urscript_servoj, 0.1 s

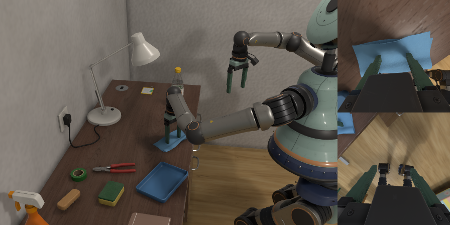R joints 103 2 -83 80 -79 99 -100, 408 49 229, 0 0 -100, 0 -100 0, 80. L joints 55 44 -52 78 64 -96 30, 505 328 14, 0 0 -100, 10 -99 0, 60. Torso joints 264. Camera -561 1172 950, 68 -52 -51, -60 -80 1
servoj([1.7909, 0.0376, -1.4512, 1.3962, -1.3735, 1.7320, -1.7537]) # right
rq_move(0) # right
servoj([0.9608, 0.7758, -0.9122, 1.3573, 1.1148, -1.6686, 0.5179]) # left
rq_move(64) # left
set_torso([0.264])

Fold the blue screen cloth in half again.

servoj([1.7912, 0.0370, -1.4512, 1.3952, -1.3735, 1.7322, -1.7542]) # right
servoj([0.9569, 0.7990, -0.9331, 1.3984, 1.1325, -1.6587, 0.2929]) # left
